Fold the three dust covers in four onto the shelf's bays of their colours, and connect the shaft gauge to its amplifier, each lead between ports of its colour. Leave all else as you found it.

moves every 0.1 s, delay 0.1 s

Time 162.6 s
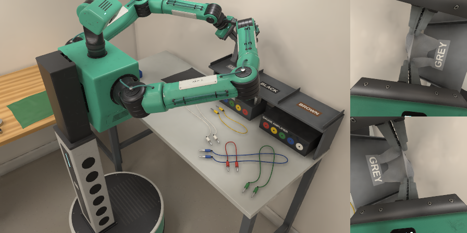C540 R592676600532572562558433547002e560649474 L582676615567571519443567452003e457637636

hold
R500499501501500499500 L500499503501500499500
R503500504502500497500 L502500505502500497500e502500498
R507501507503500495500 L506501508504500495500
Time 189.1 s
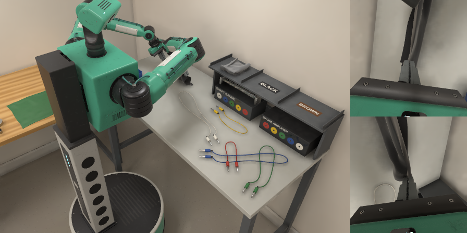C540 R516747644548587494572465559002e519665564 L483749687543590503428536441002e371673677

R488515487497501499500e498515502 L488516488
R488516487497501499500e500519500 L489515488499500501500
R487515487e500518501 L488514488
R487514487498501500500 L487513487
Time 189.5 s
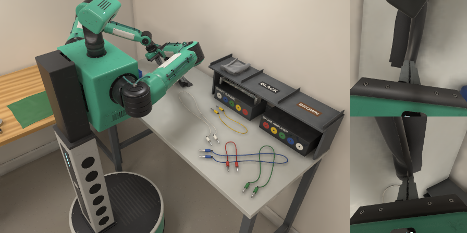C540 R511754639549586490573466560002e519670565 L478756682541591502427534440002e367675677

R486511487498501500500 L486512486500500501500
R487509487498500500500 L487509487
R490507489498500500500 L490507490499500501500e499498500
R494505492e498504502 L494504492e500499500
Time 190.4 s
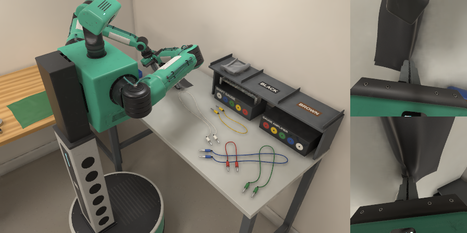C540 R505760633549586486573468560002e518674565 L471762676540592501427532440002e363676676

R500498499
hold
hold
L500499499
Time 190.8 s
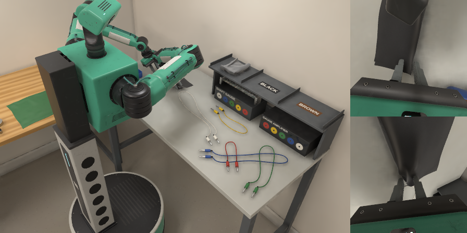C540 R505760633549586486573468560024e518674565 L471762676540592501427532440024e363676676

R500499498
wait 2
R498498498 L498497497
R496496496 L497495496
R494491494499500501500 L494491494500500501500
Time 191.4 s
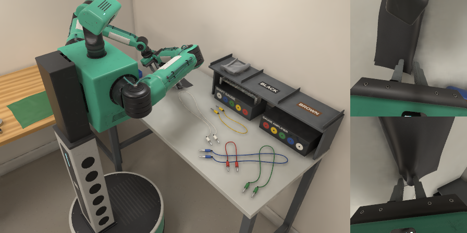C540 R504760632549586486573468560024e518674565 L471761676540592501427532440024e362676676

R493487493498500502504 L492487493499500503504
R492480493496500506500 L492481493496500506500
R492475493495500509504 L494476493494501508503
R494474494497502510500 L498474495494502509500
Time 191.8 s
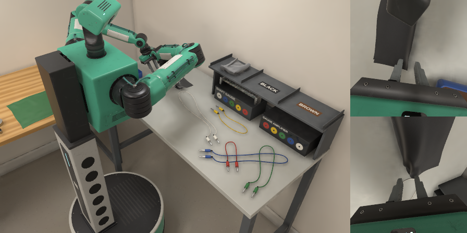C540 R501753630544588482575475562032e520671564 L468755673535594497425526439031e360675676

R495477496501504511500 L503476498495504508503
R495481498506506511500e515494489 L508480501497507506500
R495484499509507510505e517494486 L512483504500509504503
R495486499511508510500e520496482 L514485505501510504500
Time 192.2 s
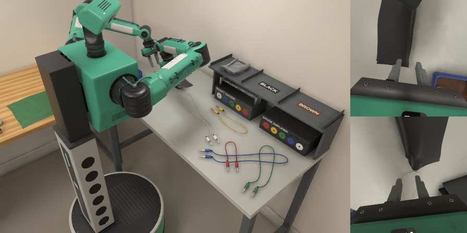C540 R499745629529594483581485556037e526668560 L470746674525596489419514443037e365671677

R495487500512509510503e519500483 L513487505501510504503
R495487500512509509500e518501483 L514487505502511503500
R494489500510510508500e514502486 L515488504502511502500
R491491501509512507500e509501491 L517490503501513502500
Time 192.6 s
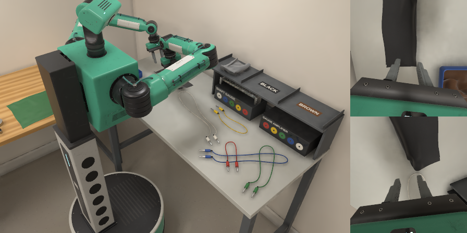C540 R496739629514599497589488543040e534666552 L476741676518598488410511457040e374668678

R490494501507514505500e504501496 L517493503501515502500
R489495502505516503500e500501500 L517496502501517502500
R488496502504517502503e497503504 L517497500501517501503
R488496504504517502500 L518496499501517501500
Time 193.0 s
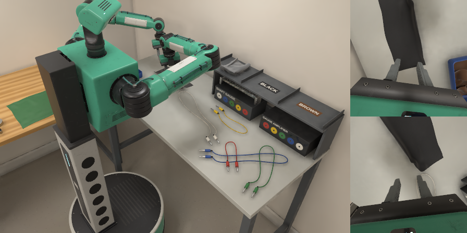C540 R492737631508600504597491522041e537666549 L483739678512598486403508478041e384667678

R489496504504517502500 L518495498502517501500
R490496505504517502500 L517496497502517501500
R490496506505517501500 L516496497501517501500
R490496507505517501500 L515496496501517501500
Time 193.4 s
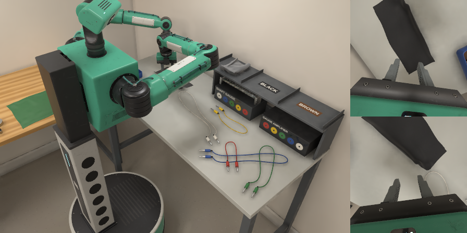C540 R488736633507599508600494496043e535667551 L491737678506599485400507504043e394667678

R491496508505517501503 L515496495502517501503e525496495
R492496508504516500500e493497506 L514496494502517501500
R493496508504517500500e492495507 L514495493502517500503
R494495510505517499500 L512495493502517500500
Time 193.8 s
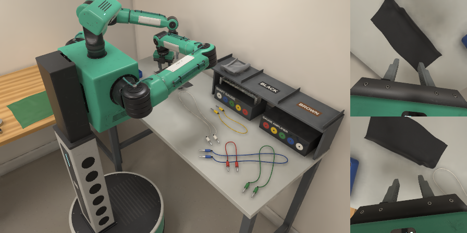C540 R484735637509599513596495472046e533666553 L497736676501599486404505529047e404666676

R494497510505517499500 L511497493502516501500
R495496510505517499500 L511496493502517501500
R496496510504517499503 L510496492502517500500
R497496510504516498500 L509496491502517500500
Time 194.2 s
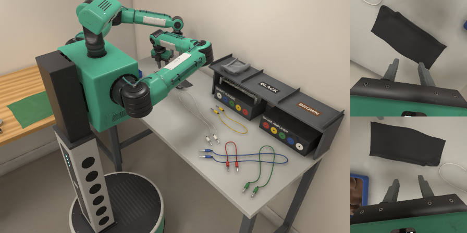C540 R482734642513598517585498448046e529665556 L502735674496599489415503552047e411665674

R497496511505516498500 L508496491502517500503
R498496511504516498500 L507496492502516500500
R500496510504515498500 L506496493501514500500
R499497507503511498500e490497507 L505497493501511500500
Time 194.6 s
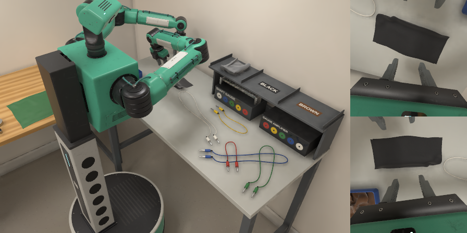C540 R481732647520596519571499429049e524664560 L505734671494600493429501571050e416665673

R500498503502507499500 L503498495501508500500
R500498501501504500500 L501498497
hold
hold
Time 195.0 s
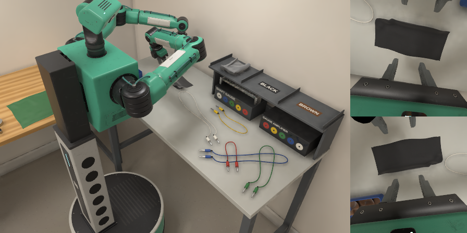C540 R481732649523595519563500423049e521663562 L507733669493600494437500577050e418665672

hold
R503502497 L500503498
R508506495501500499493 L500508498
R516512493501500498500 L500515498
R521517492501500498489 L500521498e504510499
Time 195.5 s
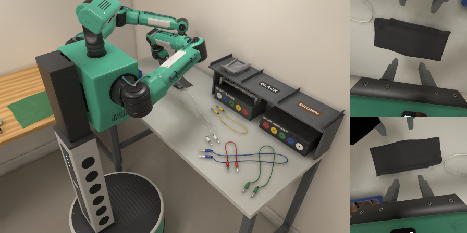C540 R483734648524595520563500423042e522664562 L507736669493600494436500577050e418666672

R523520492501500498500 L499525498e504511499
R525521491502500498493 L499526499e504514499
R526521490 L499527498e504516499
R526520490502500498495 L499527498e506514499
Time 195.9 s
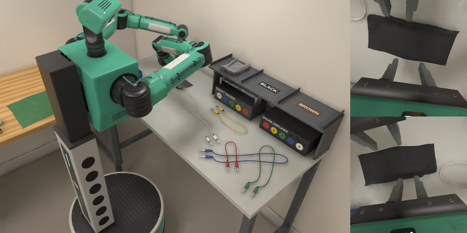C540 R493743645526594522563500423028e528667558 L506747669493600494436500577050e419670672

R523519491 L500525498
R520518492501500499500 L500521498
R515513494501500499500 L499515499
R510512495 L499511499
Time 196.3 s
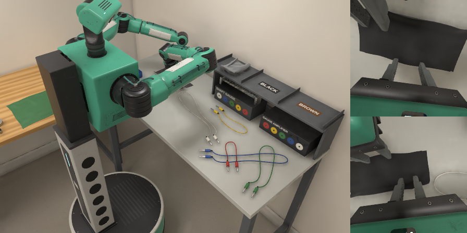C540 R503751642528593524564500423023e533671553 L506757669493600494437500577050e420675671

R507510497e501505499 L500508499
R507509498 L500507498
R507508498 L499507498
R507509497 L499506499
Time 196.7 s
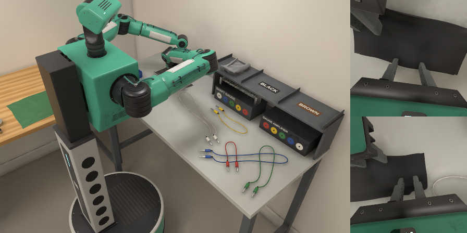C540 R506755642528593524564500423023e534673552 L506761669493600494436500577050e421678671

R506508497 L500506499
R505507497 L500505499
R503505498 L500504498
R502503498 L500502498500500500497
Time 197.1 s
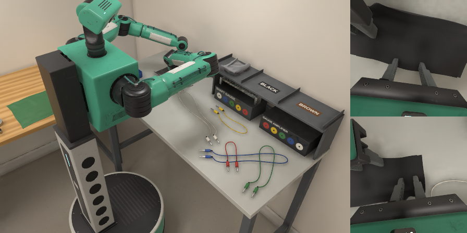C540 R509759641528593524564500423023e535676551 L506764669493600494436500577050e421680671

hold
hold
hold
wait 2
R499500498 L499502499500500499503
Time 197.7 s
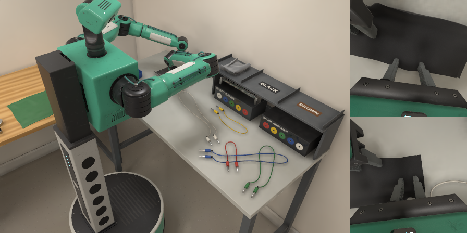C540 R509760641528593524564500423023e536676551 L506764669493600494436500577048e422680671

R497501497
R495502495
R493502493 L500502498499500500497
R491501492
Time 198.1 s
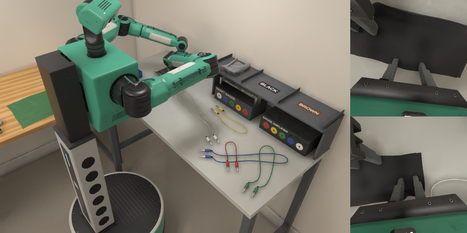C540 R508761640528593524564500423023e536677551 L506764669494600495436500577049e421680671

R489500491
R488499490e500497500
R488499489e500496500
R488499489 L499502498
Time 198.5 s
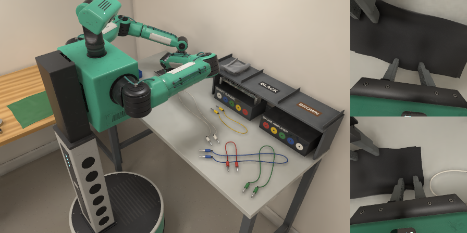C540 R503761636528593524564500423023e536676550 L507764669493600494436500577048e421680671

R488499490 L499502498500500500503
R489497491
R490493492500500500504
R491489496 L499502499499500500497
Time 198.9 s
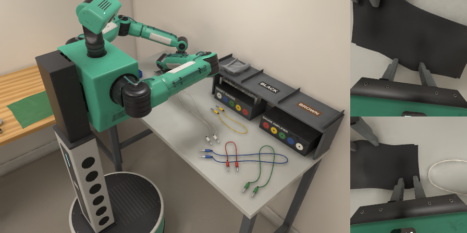C540 R498760633528593524564501423023e536675550 L507764669493600495436500577051e422680671

R491486502500500500506
R492487512
R492489520500500500508
R492493527e482502518
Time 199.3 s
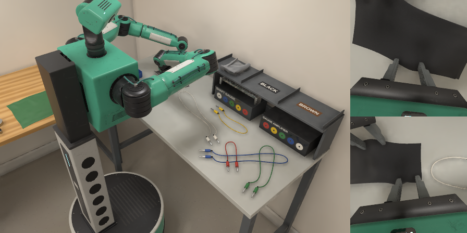C540 R495755635529593524564500423041e534673552 L506764669493600494436500577048e421680671

R492495531500500500507e478502520
R492496531e477503520 L499502498500500500503
R492496528 Le502501499
R494497521
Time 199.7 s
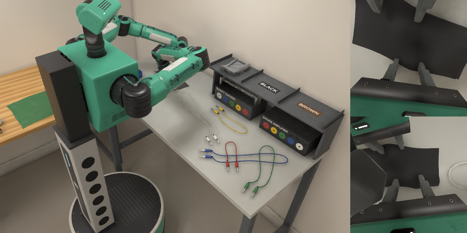C540 R491754648529593523563500423048e526674560 L506764669493600495436500577051e422680671

R496498513 L500502498499500500497
R499498505
R499499501500500500503
hold
